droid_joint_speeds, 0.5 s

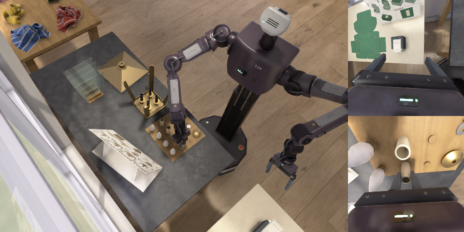R joints 63 30 -105 74 -44 -6 51, 479 -103 52, 4 26 -97, -98 18 0, 24. L joints -2 120 -6 126 -54 -7 110, 450 425 397, 41 22 -88, -27 -90 -35, 110. Torso joints 944. Base. Camera 1126 221 1725, -40 -26 -88, -64 77 7

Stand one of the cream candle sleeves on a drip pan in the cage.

[0.08, 0.11, 0.05, 0.19, -0.11, -0.04, 0.07, 1.00, 0.01, 0.00, -0.01, 0.00, 0.00, 0.00, 0.00, 0.00, 0.000, 0.000, 0.000, 0.000]
